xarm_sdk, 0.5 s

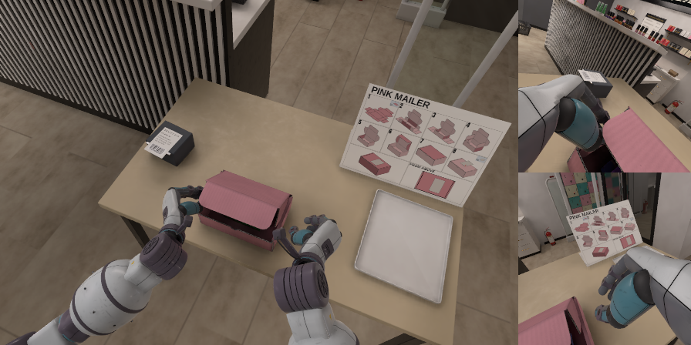R 685 -195 197, 43 48 -76, 74 -67 0, 20, tips 21 37 153, 30 78 155, 6 78 154. L 700 110 120, 79 -32 -52, -37 -93 0, 0, tips 21 -44 154, 30 -66 156, 6 -62 153. Base. Camera 290 -219 993, 52 20 -83, 40 -92 3
right.set_servo_cartesian([684.6, -194.8, 197.1, 180.0, -40.2, 48.2])
right.set_gripper_position(146)
right.move_thumb(21.4, 37.4, 153.4)
right.move_index(30.1, 78.4, 154.9)
right.move_middle(6.1, 78.0, 154.4)
left.set_servo_cartesian([700.4, 109.6, 120.3, 179.6, -58.4, -21.3])
left.set_gripper_position(0)
left.move_thumb(21.4, -43.9, 153.6)
left.move_index(30.0, -65.8, 155.8)
left.move_middle(6.4, -62.4, 153.4)
base.move(0.0, 0.0, 0.0)

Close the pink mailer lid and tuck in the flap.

right.set_servo_cartesian([691.7, -131.4, 234.0, 183.7, -16.8, 72.8])
right.set_gripper_position(375)
right.move_thumb(21.3, 20.3, 153.4)
right.move_index(30.2, 95.9, 154.9)
right.move_middle(6.1, 95.8, 154.4)
left.set_servo_cartesian([700.5, 109.6, 119.7, 179.6, -58.2, -21.5])
left.move_thumb(22.7, -55.1, 150.5)
left.move_index(29.3, -56.3, 152.5)
left.move_middle(6.5, -61.3, 152.9)
